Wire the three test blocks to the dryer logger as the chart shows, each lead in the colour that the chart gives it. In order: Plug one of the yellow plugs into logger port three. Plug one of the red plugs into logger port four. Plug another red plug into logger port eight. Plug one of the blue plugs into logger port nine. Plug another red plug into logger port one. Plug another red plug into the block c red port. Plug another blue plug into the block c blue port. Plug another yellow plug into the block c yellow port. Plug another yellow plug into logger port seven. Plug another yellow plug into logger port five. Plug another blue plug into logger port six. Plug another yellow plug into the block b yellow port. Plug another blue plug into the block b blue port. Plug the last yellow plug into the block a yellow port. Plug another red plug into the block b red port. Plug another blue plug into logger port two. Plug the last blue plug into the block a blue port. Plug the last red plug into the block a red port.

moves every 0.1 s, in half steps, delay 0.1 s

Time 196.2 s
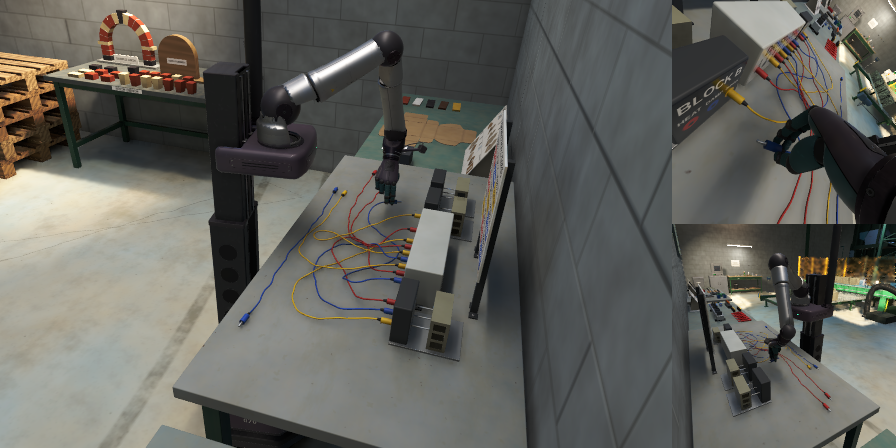C530 R558697632500600499478500402008t513534625i525556626m506556626r490542556l478542551e541568622

R535512485502526501500
R557518475502536501500
R569518473500536500500
R569514473500528500500
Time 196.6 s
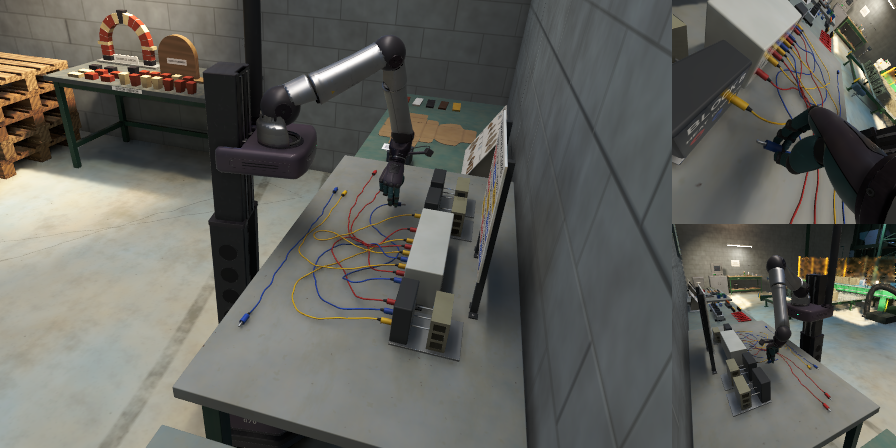C530 R565699629500600500465500406008t513534625i525556626m506556626r490542556l478542551e545574618

R561508477500518500500
R546504482501510498500
R534500486
R527500490
